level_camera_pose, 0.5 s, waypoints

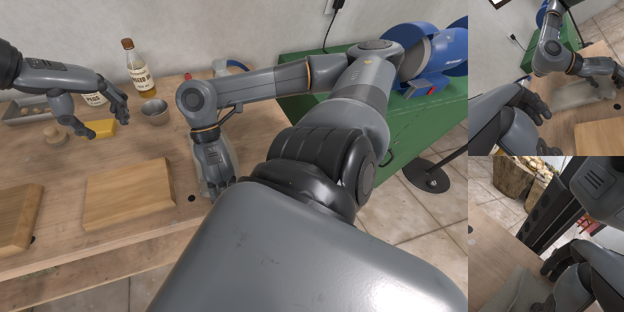R -25 447 235, 0 100 1, 32 1 -95, 43, tips 17 17 123, 26 76 124, 6 76 124, -15 76 121. L -248 270 273, 0 100 0, -72 0 -69, 45, tips 17 -16 123, 26 -77 125, 6 -77 124, -15 -77 121. Camera 465, 0 81 59, 100 0 0
R494612309500600501532501405043t500500500i500500500m500500500r500500500 L438567318500600500428500431045t500500500i500500500m500500500r500500500

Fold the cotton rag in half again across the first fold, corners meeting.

R494613309500600502532502405042t500501501
